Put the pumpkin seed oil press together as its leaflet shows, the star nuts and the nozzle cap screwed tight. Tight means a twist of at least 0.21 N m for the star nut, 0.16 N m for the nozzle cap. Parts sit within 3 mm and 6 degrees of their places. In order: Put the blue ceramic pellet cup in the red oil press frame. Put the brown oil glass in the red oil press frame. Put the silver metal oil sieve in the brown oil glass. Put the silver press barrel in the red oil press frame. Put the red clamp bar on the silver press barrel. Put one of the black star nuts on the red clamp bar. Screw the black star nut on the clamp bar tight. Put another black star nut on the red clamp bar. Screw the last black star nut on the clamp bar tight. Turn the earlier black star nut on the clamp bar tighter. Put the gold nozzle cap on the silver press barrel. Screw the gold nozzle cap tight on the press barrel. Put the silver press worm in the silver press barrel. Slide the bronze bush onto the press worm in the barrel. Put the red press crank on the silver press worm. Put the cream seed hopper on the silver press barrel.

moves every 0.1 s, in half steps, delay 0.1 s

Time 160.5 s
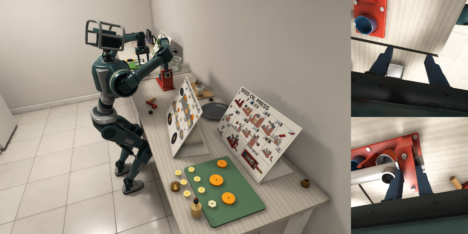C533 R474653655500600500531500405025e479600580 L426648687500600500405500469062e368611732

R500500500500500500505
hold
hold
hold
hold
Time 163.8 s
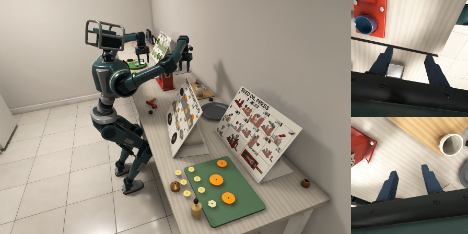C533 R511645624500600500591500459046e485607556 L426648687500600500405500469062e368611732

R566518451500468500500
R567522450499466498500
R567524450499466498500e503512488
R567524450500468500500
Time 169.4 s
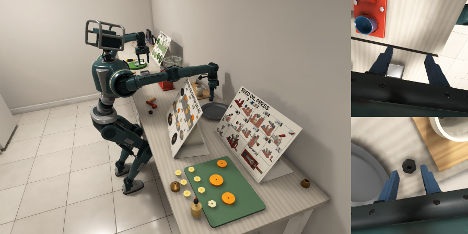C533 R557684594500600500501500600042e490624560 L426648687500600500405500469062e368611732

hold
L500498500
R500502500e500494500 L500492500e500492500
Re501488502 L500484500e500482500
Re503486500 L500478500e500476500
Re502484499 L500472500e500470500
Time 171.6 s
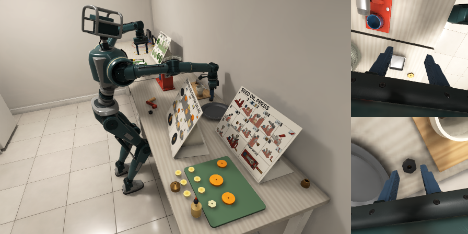C533 R557684594500600500501500600042e491613561 L426628687500600500405500469062e368591732

Re501494502 L500492500e501490502
L500492500
Re501496502 L500492500e500490500
L500490500
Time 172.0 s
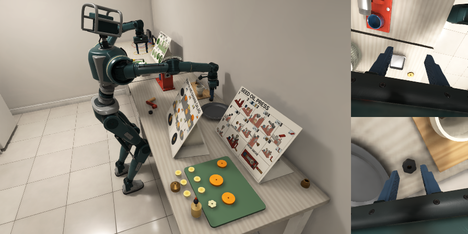C533 R557684594500600500501500600042e491612561 L426626687500600500405500469062e368589732

L500492500
Re501496502 L500494500e500492500
L500494500
L500496500
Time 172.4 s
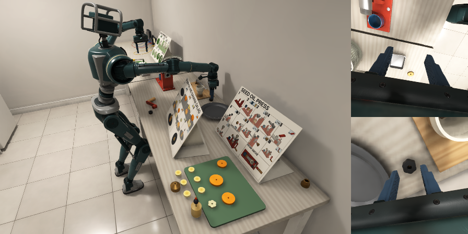C533 R557684594500600500501500600042e491612562 L426624687500600500405500469062e368587732

L500498500
hold
R500498500
hold
hold
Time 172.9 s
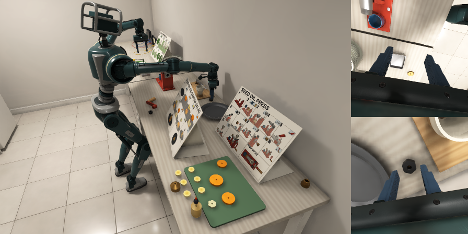C533 R557684594500600500501500600042e491612562 L426624687500600500405500469062e368587732

R500508500
R500516500
R500526500
R499532498
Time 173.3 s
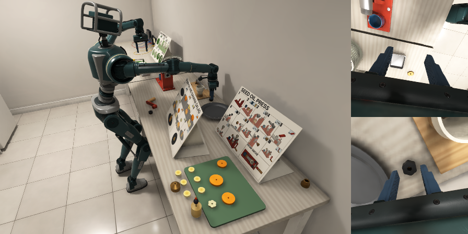C533 R557686594500600500501500600042e491613562 L426624687500600500405500469062e368587732

R497530500
R500522500
R500512500
hold
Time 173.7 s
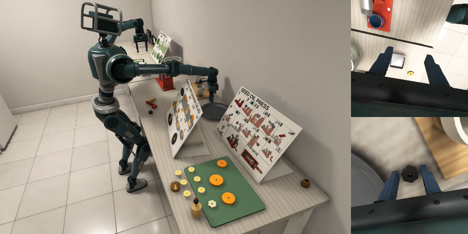C533 R557692594500600500501500600042e491616563 L426624687500600500405500469062e368587732

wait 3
R500500500500500500494
hold
R500500500500500500494
R500500500500500500494
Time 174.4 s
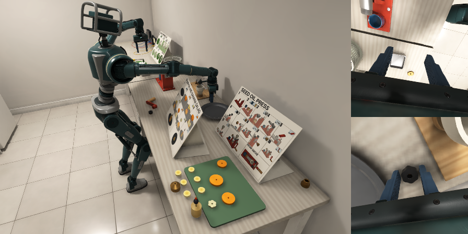C533 R557692594500600500501500600036e491616563 L426624687500600500405500469062e368587732

hold
R500500500500500500494
hold
hold
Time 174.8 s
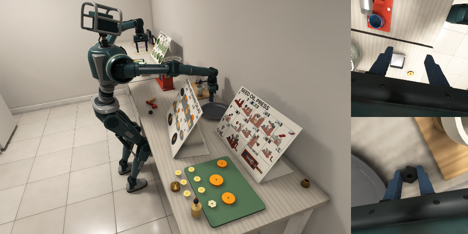C533 R557692594500600500501500600028e491616563 L426624687500600500405500469062e368587732

hold
R500500500500500500494
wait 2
R500492500
R500484500
R500474500
R500470500
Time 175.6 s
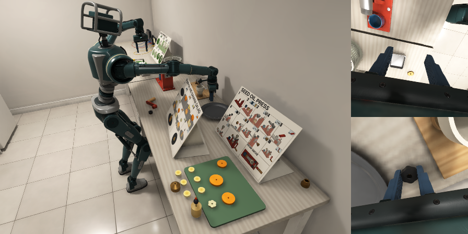C533 R557690594500600500501500600028e491615563 L426624687500600500405500469062e368587732

R500474500
R500482500
hold
hold
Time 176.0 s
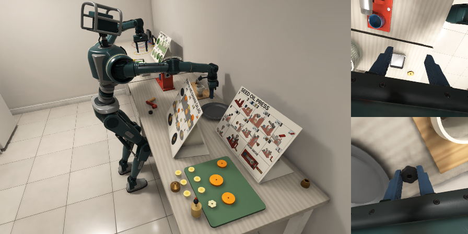C533 R557685594500600500501500600028e491612561 L426624687500600500405500469062e368587732

hold
R498478501
R494454502
R491434504500498500500
